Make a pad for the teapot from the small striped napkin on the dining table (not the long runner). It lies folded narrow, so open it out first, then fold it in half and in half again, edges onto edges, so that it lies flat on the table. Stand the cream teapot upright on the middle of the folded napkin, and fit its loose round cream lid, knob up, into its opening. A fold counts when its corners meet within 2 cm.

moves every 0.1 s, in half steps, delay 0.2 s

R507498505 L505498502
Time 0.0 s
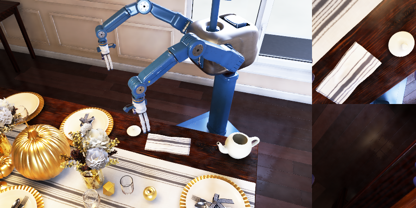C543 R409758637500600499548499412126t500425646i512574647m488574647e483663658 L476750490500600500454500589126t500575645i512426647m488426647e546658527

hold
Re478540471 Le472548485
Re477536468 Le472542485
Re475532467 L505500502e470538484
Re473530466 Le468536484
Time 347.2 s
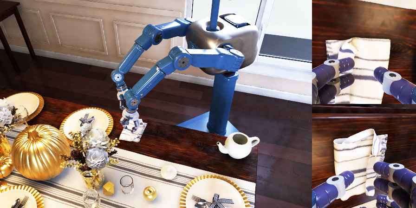C543 R456778538527590466592465481024t500479646i512520646m488520646e498682603 L456783507484599501404484525024t500521646i512480646m488480647e532679534

hold
R510496502
hold
hold
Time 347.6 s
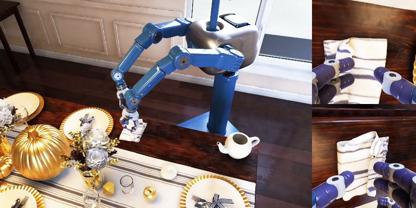C543 R456779539527590467592465481024t500479646i512520646m488520646e498682603 L456783507483599501405484525024t500521646i512480646m488480647e532678534

hold
hold
R518520495503498499500 L486514511502500510500
R530542487506498496500 L470532518505500518500
R536556483505498493500 L466544518506500520500
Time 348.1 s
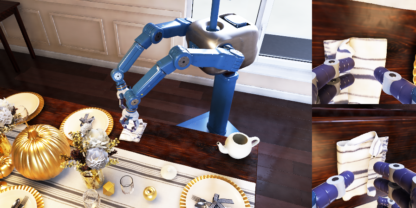C543 R457782538528591469592465481024t500479646i512520646m488520646e498683603 L453785508479598502405480525024t500521646i512480646m488480647e532679534

R534552487505498493500 L471542516505500519500
R532546497 L487534514
R530536507502500496500 L502522510502502505500
R533532510500500496500 L513518506
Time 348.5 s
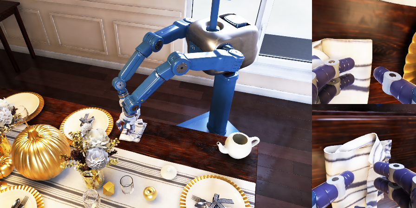C543 R461792533531591472591463480024t500479646i512520646m488520646e497696600 L447794510470595504408470524024t500521646i512480646m488480647e530688533

R533526510500500496500 L518516504499500497500
R540516509498500495500 L524510500499500493500
R543504506497500492500 L529502500498500490500
R548498506495498491500 L536500498498500490500
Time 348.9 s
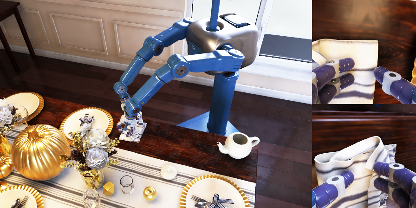C543 R464797532533590470590461481024t500479645i512520646m488520646e498701600 L449797510473596504407473525024t500521646i512480646m488480647e530690533

R548498506495498491500 L538500499498500490500
R546498505495500491500 L540502498500500491500
R542498503495500491500 L538502497500500491500
R540496503493498490500 L536500498
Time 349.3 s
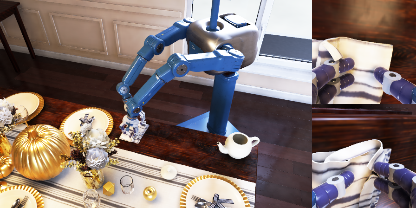C543 R470796530537587467588456482024t500479645i512520646m488520646e499698599 L456797508479598502405479525024t500521646i512480646m488480647e531688532

R539494500491498490500 L534498497500500496500
R539494500491500490500 L535496496
R538494499493500490500 L535498496502500496500
R536494498491500490500 L535498496
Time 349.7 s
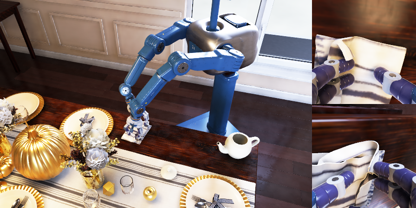C543 R476796529543582463585449485024t500479645i512520646m488520646e500696598 L463797506482598502405482524024t500521646i512480646m488480647e532684531

R534494497491498490500 L534498497499502497500
R534494497493498490500 L532498497
R536492498492500492500 L532496497501500498500
R530480500492500492500 L528484497501500498500
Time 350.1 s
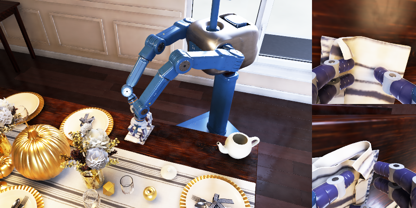C543 R482796528548578459581443488024t500479645i512520646m488520646e501697597 L469798505484599501405484525024t500521646i512480646m488480647e533681529

R521466503494498493500 L521470498501500498500
R507458510 L509460504
R492452514500500500500 L499454508500500500500
R471454520505500509500 L488458512499500502500
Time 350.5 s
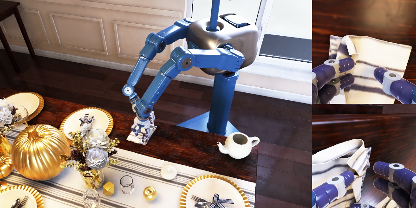C543 R483790528551575457580440490024t500479645i512520646m488520646e501692597 L472792504485599502404485525024t500521646i512480646m488480647e535675529

R456458526509500515500 L478464514
R448462529511500516500 L473466517500500504500
R448466529511500516500 L475468517
R456470526510500513500 L478470516
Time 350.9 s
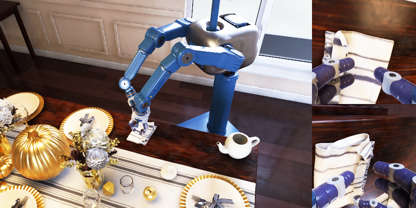C543 R474783533544581461584448486024t500479645i512520646m488520646e501685600 L467785506483599501404483525024t500521646i512480646m488480647e536671532

R471474520507500510500 L485478513499500502500
R491484511504500506500 L495486507
L500494504501502503500
hold
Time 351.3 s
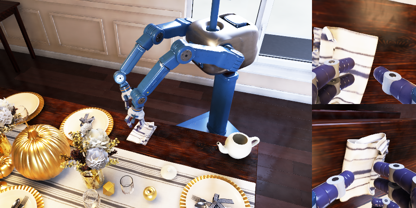C543 R465778537537586466588455483024t500479645i512520646m488520646e499682602 L463781508482598501405483524024t500521646i512480646m488480647e535670535

hold
R504498511 L526500520499500497500t500506500i500494500m500494500
R501498518 L551502538501500494500t500508500i500492500m500492500
R499494526 L564502552501500492500
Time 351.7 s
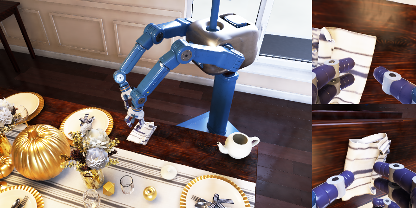C543 R465779537537587466588456483024t500479645i512520646m488520646e499682602 L465781509483598501405483525026t500522646i512479646m488479647e536669536

R497492527498498499500 L569506557500500491500
R498494525499498497500 L565512555501500492500
R497494523499500497500 L558518552503500493500
R496492520499500497500 L552520547503502493500
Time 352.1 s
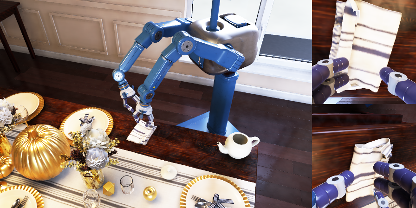C543 R463778542538586466588455483024t500479645i512520646m488520646e497680605 L478783520488599500404488524040t500529646i512472646m488473647e537662544

R499490517 L540516537502502495500
L524508524
R507496505498500499500
L506498507
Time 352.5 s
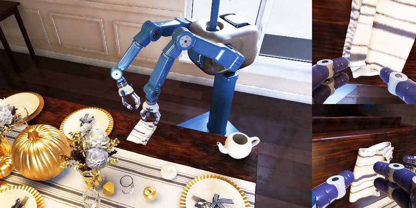C543 R461777545539586466587454483024t500479645i512520646m488520646e496679607 L486787526492600501404492525040t500529646i512472646m488472647e537661550

hold
L504500506501500498500
L504512506501500494500
L504526506500500491500
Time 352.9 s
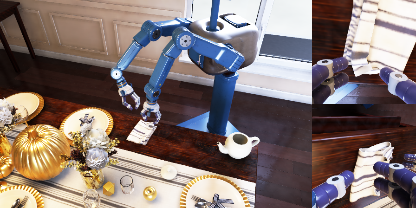C543 R461777545539585466587454483024t500479645i512520646m488520646e496679607 L487787527493600501403493525040t500529646i512472646m488472647e536661550

R506496501 L503532503499500488500
L502532505499500488500
L504532506499500488500
L504528506499502488500
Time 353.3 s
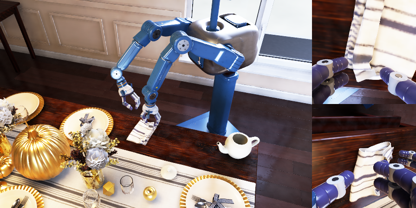C543 R460777545539585466587454483024t500479645i512520646m488520646e496679607 L487793527501600500403501524040t500529646i512472646m488472647e533668549

L505516504
hold
hold
hold
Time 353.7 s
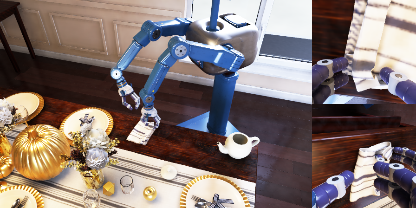C543 R460777545539585466587454483024t500479645i512520646m488520646e496679607 L487798527506600500403506525040t500529646i512472646m488472647e531673548

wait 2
Lt500495500i500505500m500506500
hold
Lt500495500
Lt500495500i500505500m500506500
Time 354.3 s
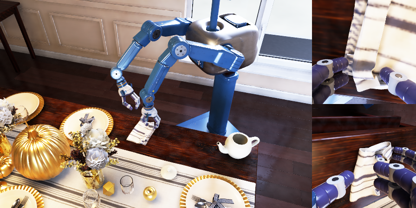C543 R460777545539585466587454483024t500479645i512520646m488520646e496679607 L487798527506600500403506525034t500526646i512475646m488476647e531673548

Lt500495500i500505500m500506500
Lt500495500i500505500
Lt500495500i500505500m500506500
Lt500495500i500505500m500506500
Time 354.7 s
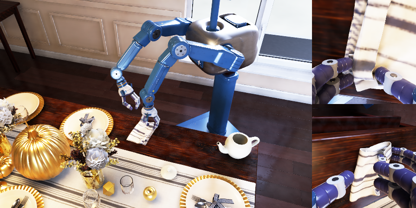C543 R460777545539585466587454483024t500479645i512520646m488520646e496679607 L487798527506600500403506525023t500520646i512480647m488482647e531673548

Lt500495500i500505500m500506500
Lt500495500i500505500m500506500
Lt500495500i500505500m500506500
Lt500495500i500505500m500506500
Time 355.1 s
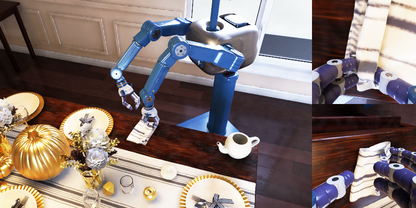C543 R460777545539585466587454483024t500479645i512520646m488520646e496679607 L487798527506600500403506525013t500516646i512484647m488488647e531673548

Lt500495500i500505500m500506500
Lt500495500i500506500m500506500
Lt500495500i500506500m500506500
Lt500494499i500506499m500505499
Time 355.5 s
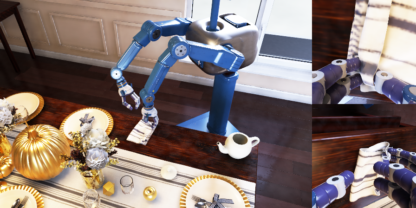C543 R460777545539585466587454483024t500479645i512520646m488520646e496679607 L487798527506600500403506525002t500510646i512489647m488494647e531673548

Lt500494499i500507499
Lt500495499i500506499
Lt500498499i500506499
Lt500493497i500505498m500508497
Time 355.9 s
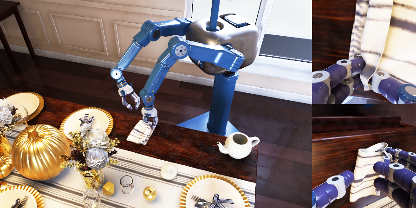C543 R460777545539585466587454483024t500479645i512520646m488520646e496679607 L487798527506600500403506525000t500508647i512495648m488496648e531673548

Lt500488494i500508496m500511495
Lt500483492i500511494m500514493
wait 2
L502496505
L504494506
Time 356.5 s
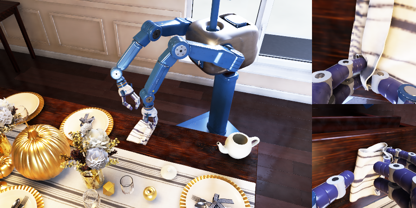C543 R460777545539585466587454483024t500479645i512520646m488520646e496679607 L487798527506600500403506525000t500507646i512495647m488496648e531673548

hold
L503494503
L503494503
hold
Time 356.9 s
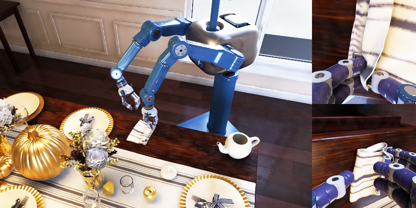C543 R460777545539585466587454483024t500479645i512520646m488520646e496679607 L487797527506600499403506525000t500507646i512495647m488496648e531672548

hold
hold
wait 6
L507484503503500508500
L510472502508500517500
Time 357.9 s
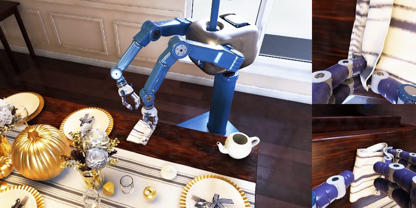C543 R460777545539585466587454483024t500479645i512520646m488520646e496679607 L487797527506600500403505525000t500507646i512495647m488496648e532672548

L514468502511500520500
L519470502514500524500
L522480501515500526500
L524488500513500525500
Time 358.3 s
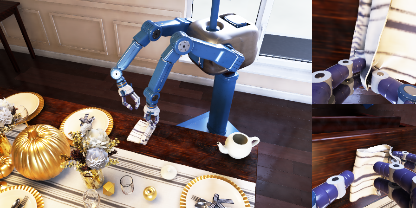C543 R461777545539585466587454483024t500479645i512520646m488520646e496680607 L489791526492600506403491524000t500507646i512495647m488496648e536664546

L524494500514500524500
L522498501513502521500
L516498503507502514500
hold
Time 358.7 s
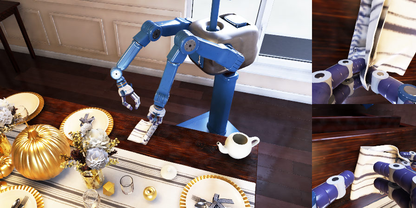C543 R461777545539585466587454483024t500479645i512520646m488520646e495680607 L493790525475595516407472523000t500507646i512495647m488496648e541660536

L505500509499500502500
hold
hold
L508500506
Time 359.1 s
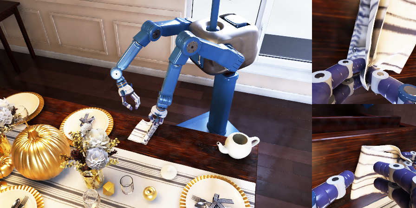C543 R460777545539585466587454483024t500479645i512520646m488520646e496679607 L493790525474595516407471523000t500507646i512495647m488496648e541659535

hold
hold
hold
hold
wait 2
